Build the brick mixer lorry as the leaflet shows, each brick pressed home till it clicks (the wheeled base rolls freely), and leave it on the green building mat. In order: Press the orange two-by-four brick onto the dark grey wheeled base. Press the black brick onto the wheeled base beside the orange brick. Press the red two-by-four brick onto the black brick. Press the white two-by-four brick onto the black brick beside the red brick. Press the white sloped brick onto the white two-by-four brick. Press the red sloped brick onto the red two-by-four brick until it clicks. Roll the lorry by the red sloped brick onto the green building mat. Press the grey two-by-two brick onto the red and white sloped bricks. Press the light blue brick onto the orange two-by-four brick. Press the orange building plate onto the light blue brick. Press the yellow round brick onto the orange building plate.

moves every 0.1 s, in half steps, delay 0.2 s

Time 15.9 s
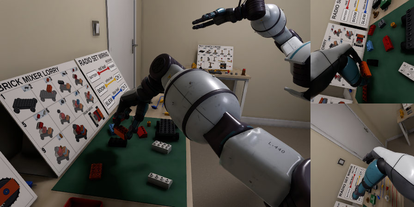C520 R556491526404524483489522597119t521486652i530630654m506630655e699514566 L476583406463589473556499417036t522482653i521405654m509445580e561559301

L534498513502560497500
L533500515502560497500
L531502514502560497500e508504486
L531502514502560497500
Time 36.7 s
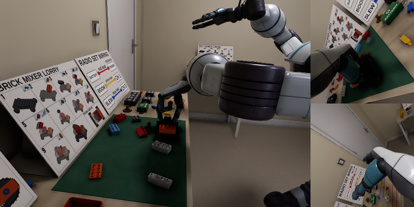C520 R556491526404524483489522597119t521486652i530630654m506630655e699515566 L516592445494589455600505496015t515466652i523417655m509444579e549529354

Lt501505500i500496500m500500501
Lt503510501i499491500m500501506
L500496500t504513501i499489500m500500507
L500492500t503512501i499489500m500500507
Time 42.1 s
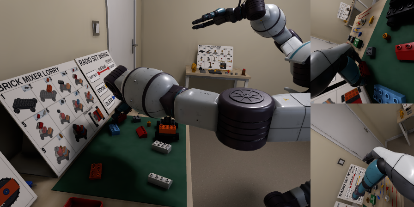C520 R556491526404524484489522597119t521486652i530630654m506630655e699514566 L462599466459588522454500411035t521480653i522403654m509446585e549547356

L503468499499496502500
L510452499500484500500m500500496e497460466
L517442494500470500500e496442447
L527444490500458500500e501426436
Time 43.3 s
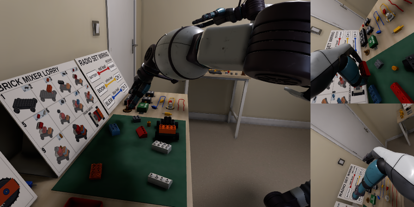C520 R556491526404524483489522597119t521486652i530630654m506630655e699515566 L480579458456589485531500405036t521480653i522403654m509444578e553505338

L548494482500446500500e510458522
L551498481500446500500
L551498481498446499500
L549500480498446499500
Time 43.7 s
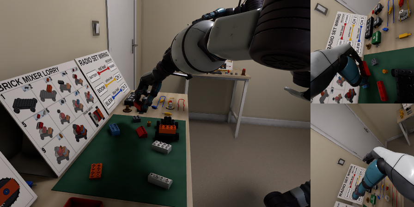C520 R556491526404524483489522597119t521486652i530630654m506630655e699515566 L491578452465589470566500425036t521480653i522403654m509444578e555498341

L547500479498444499500e506476545
L549500480497444498500e501490545
L549500480497446498500e491524532
L547504479497448498500e482552522
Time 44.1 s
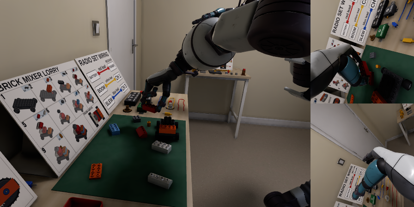C520 R556491526404524484489522597119t521486652i530630654m506630655e699514566 L500578447478589459588500453036t521480653i522403654m509444578e556494348

L544504477497452498500e479568520
L543508479497460498500e481570509
L543516481497472498500e485554505
L534520485497484498500e493532500
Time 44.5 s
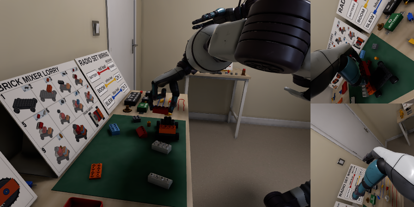C520 R556491526404524483489522597119t521486652i530630654m506630655e699514566 L512579442495589454599500488036t521480653i522403654m509444578e552507350

L518524492e496518502
L505522499t504466492
L502514501
hold
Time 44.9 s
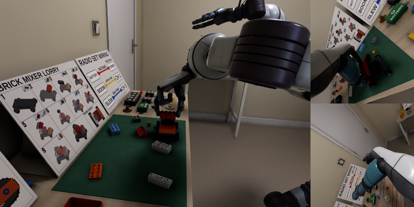C520 R556491526404524484489522597119t521486652i530630654m506630655e699515566 L515583440497588453600499492036t522480653i522403654m509444578e551512350

hold
hold
L501506498498498499500
L499510497498496499500
L500510500
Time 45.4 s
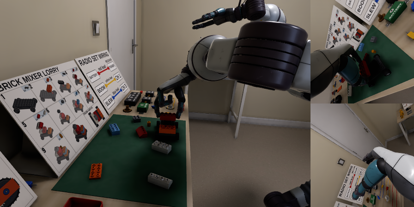C520 R556491526404524484489522597119t521486652i530630654m506630655e699515566 L516584440498588452600499493036t522480653i522402654m509444578e551513351

L500506500
L500504500e498514496
L500504500e497520498
L500506500e498516496
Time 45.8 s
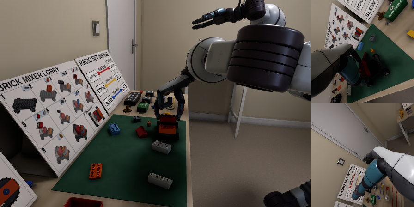C520 R556491526404524483489522597119t521486652i530630654m506630655e699515566 L516585440499588452600498494036t522480653i522402654m509444578e551515351

L500510500e499510495
L499514497e498510499
L499520497e498510499
L498524499e498512499
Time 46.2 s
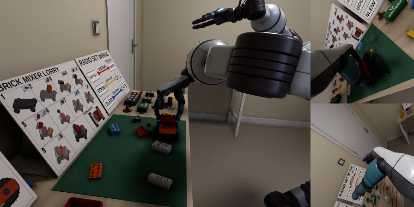C520 R556491526404524484489522597119t521486652i530630654m506630655e699514566 L516586440498588452600499494036t520479653i522402654m509444578e550517351

L498528499t504467493i505534493e498512499
L499528497
hold
hold
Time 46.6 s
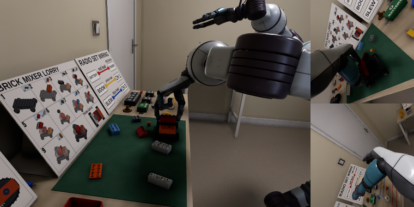C520 R556491526404524484489522597119t521486652i530630654m506630655e699514566 L516588440498588452600499494036t518479653i521402654m509444578e550518351

hold
hold
L500508500t504475495i503526495
L500504500500500500500t501491499i501509499
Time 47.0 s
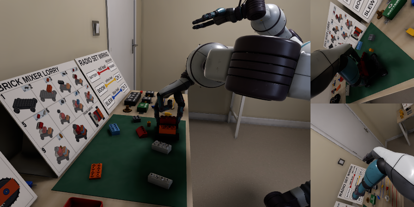C520 R556491526404524484489522597119t521486652i530630654m506630655e699514566 L516588440498588452600499494036t518480653i521402654m509444578e550518351

L500502500t500501500i501500500
Li500499500
L500500500
Lt501500500i500499500
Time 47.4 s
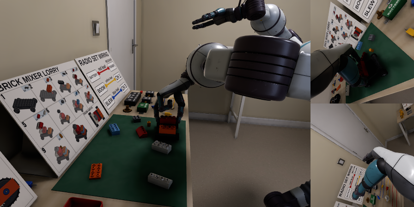C520 R556491526404524484489522597119t521486652i530630654m506630655e699514566 L516588440498588452600499494039t518482653i521400654m509444578e550518351

Lt500502500i500498500
Lt501508500i500494500m500501504
L500496500t502512500i500491500m500502509
L500490500t503511500i501490500m500502509
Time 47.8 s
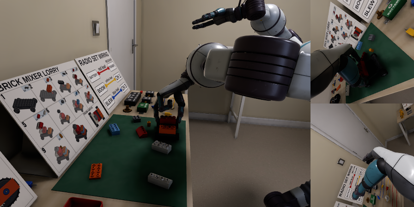C520 R556491526404524484489522597119t521486652i530630654m506630655e699514566 L516588440498588452600499494043t518485653i521397654m509444579e550518351

L501478498t502509500i500491500m500500508
L500468496503502499500t501505500i500495500m500500506
L495466476514508499500i500499500
L491476453527514497500i500501500e508500387
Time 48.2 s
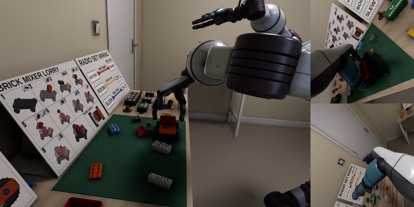C520 R556491526404524483489522597119t521486652i530630654m506630655e699514566 L516583439497589454600499493061t521497653i521386654m509446591e550516349

L487486435538518494500e516520350
L486494429546520492500e527546331
L485498431548522489500e540562329
L485500431549524487500e553568339
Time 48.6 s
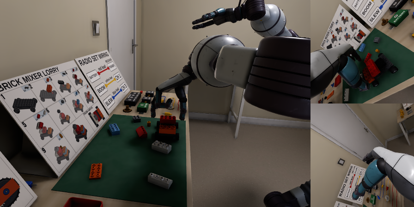C520 R556491526404524483489522597119t521486652i530630654m506630655e699515566 L513581429497597477598499481061t521498653i521387654m509446592e553520320

L485502431548524486500m500499501e562574351
L484506433547522483500e567576366
L484512437545522482500e566574391
L484520444541520482500e561572415
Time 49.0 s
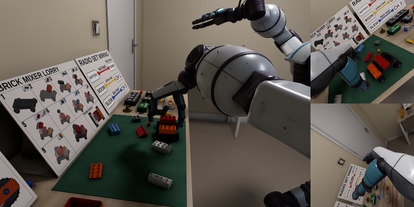C520 R556491526404524483489522597119t521486652i530630654m506630655e699515566 L510581416506599511593498463062t521498653i521387654m509445593e565535289

L486532457531514486500e548564442
L490542473522510490500e532552465
L495544488513506494500e517536482
L498532496
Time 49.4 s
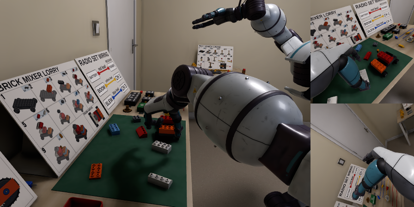C520 R556491526404524483489522597119t521486652i530630654m506630655e699514566 L508587407519593532588499452062t521498653i521387654m509445593e575547276

L498520499
L500508500
hold
hold
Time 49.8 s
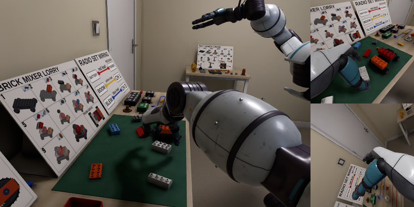C520 R556491526404524483489522597119t521486652i530630654m506630655e699515566 L508591407520592534587499451062t521498653i521387654m509445593e576550275

hold
L501516498t500496500i500504500
L499530497t500494500i500506500
L498532499t500494500i500506500
L498526499t500495500i500506500
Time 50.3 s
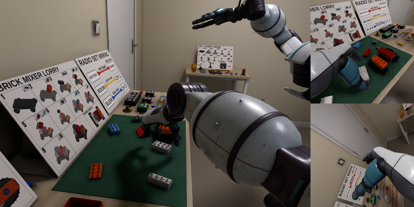C520 R556491526404524483489522597119t521486652i530630654m506630655e699515566 L508594407520592534587499451058t521496653i521389654m509445593e576552275

L500520500t500495500i500506500
L500516500t500495500i500506500
Lt500495500i500505500
Lt500495500i500505500
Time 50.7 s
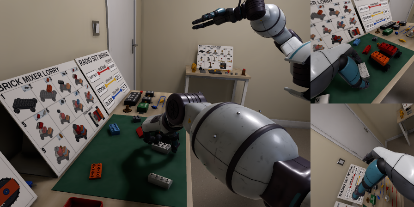C520 R556491526404524484489522597119t521486652i530630654m506630655e699515566 L508599407520592534587499451048t521489653i521397654m509445593e577555275

Lt500496500i500505500
Lt500496500i500505500
Lt501500500i500501500
L500498500t501488499i501511499m500500498
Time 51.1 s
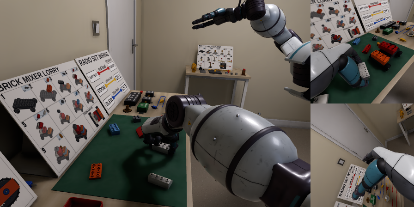C520 R556491526404524484489522597119t521486652i530630654m506630655e699515566 L508600407520592534587499451040t521485653i521403654m509445593e577555275

L500494500t502475497i503523496m500501496
L500482500t502466494i505532493
L501466503500498500500m500500496e495476501
L505442512500492500500t502466493i505534492m500500496e490464506
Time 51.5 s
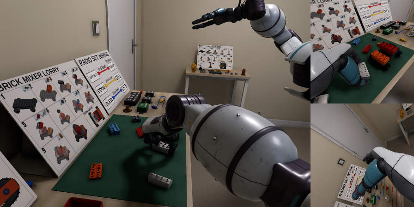C520 R556491526404524484489522597119t521486652i530630654m506630655e699515566 L508598407520592534587499451036t522482653i521404654m509446590e576554275

L508422526500484500500m500500496e483458513
L513420554498478499500m500500496e467454532
L516430579498474499500
L521450598500472500500m500500496
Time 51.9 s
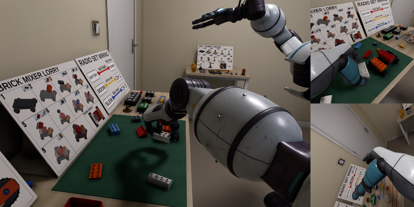C520 R556491526404524484489522597119t521486652i530630654m506630655e699515566 L509583413516592536592499461036t521482653i522405654m509446585e572546279

L523470606500470500500e445476586
L522488605499472502500m500500497e446480596
L521500598499476502500m500499498e453490593
L518520576499482502500e465506575
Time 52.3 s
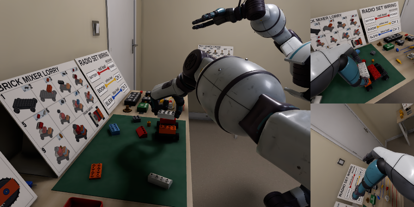C520 R556491526404524484489522597119t521486652i530630654m506630655e699514566 L514575435509592538598498482036t521482653i522405654m509446581e561540297

L512536551499488502500e479516552
L504538525500494500500e491520527
L502532508e498518508
L500518500
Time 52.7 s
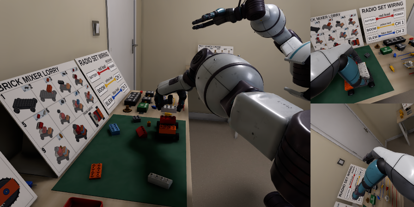C520 R556491526404524484489522597119t521486652i530630654m506630655e699514566 L516581447505592539600498492037t521482653i522405654m509445579e556543309

L500508500
hold
hold
hold
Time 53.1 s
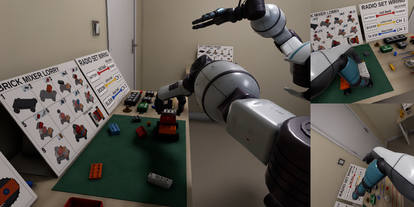C520 R556491526404524484489522597119t521486652i530630654m506630655e699515566 L516584447505592539600498492037t521482653i522405654m509445579e556544309

L500502496
L500506493503498499500
L498506492
L497506494t504466493m500499499
L498506496
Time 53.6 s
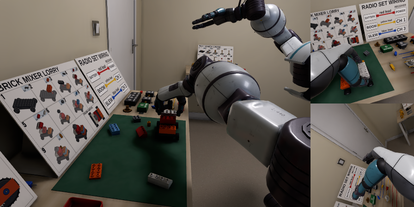C520 R556491526404524483489522597119t521486652i530630654m506630655e699515566 L516585446505592540600498493037t521482653i522405654m509445579e557545308

L498506499
L500506500
hold
L500506500
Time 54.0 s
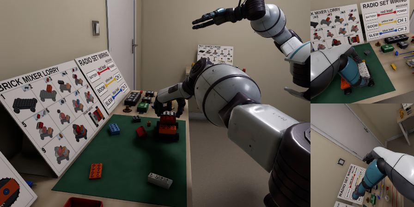C520 R556491526404524484489522597119t521486652i530630654m506630655e699515566 L516586445505592540600498493037t521482653i522405654m509444578e557546307

L500508500
L500512500
L500518500
L500522500
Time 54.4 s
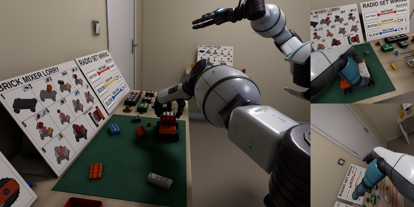C520 R556491526404524484489522597119t521486652i530630654m506630655e699515566 L516586446504592540600498492037t522482653i522405654m509444578e557547307

L500524500
L500522500
hold
hold
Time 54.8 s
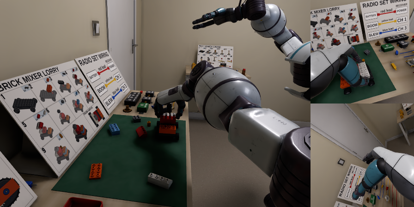C520 R556491526404524484489522597119t521486652i530630654m506630655e699515566 L516587445504591540600499492037t523482653i522405655m509444578e557548307

L500514500t501483498i502517498
L500508500500500500500t499500500i500500501
L502504501t500501500i500499500e501496498
L500502500
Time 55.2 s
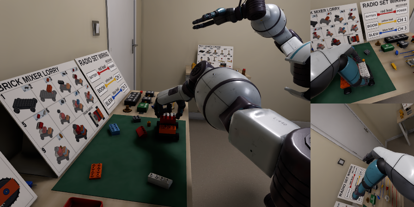C520 R556491526404524484489522597119t521486652i530630654m506630655e699515566 L516587445504591541600499492038t523482653i523403655m509444578e557548307

L500496500t500501500
Li500500499
Lt500504500i500496500m500500501
L500498500t499508500i499491500m500501506
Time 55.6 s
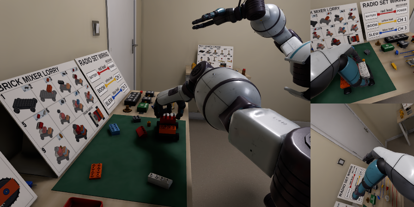C520 R556491526404524483489522597119t521486652i530630654m506630655e699514566 L516587445504591540600499492041t523485653i522402654m509444578e557547307

L500496500t499509500i499489500m500500507
L500492500t499509500i499489500m500500507
L500478500t500506500m500500507
L501466491m500501506
